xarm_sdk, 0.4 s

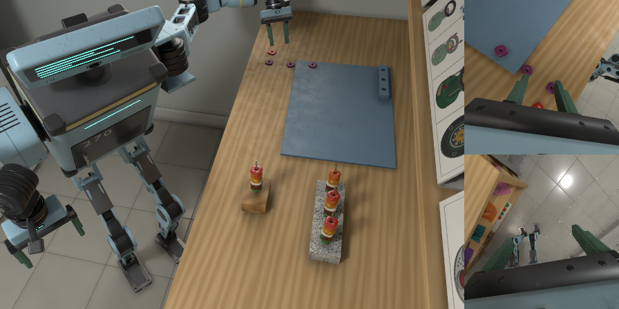R 431 -291 243, 0 0 -100, 0 -100 0, 110. L 47 734 91, 52 -27 -81, -46 -89 -1, 48. Base. Camera 1048 -246 1055, -53 38 -76, 62 78 -4
right.set_servo_cartesian([431.4, -291.1, 242.6, -180.0, -0.1, 0.0])
right.set_gripper_position(850)
left.set_servo_cartesian([47.0, 733.9, 91.0, -179.6, -35.6, -27.8])
left.set_gripper_position(370)
base.move(0.0, 0.0, 0.0)

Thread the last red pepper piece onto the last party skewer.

right.set_servo_cartesian([431.4, -290.9, 242.6, -180.0, -0.1, 0.0])
left.set_servo_cartesian([-6.5, 750.7, 54.3, -180.1, -35.0, -32.0])
base.move(0.0, 0.1, 0.0)
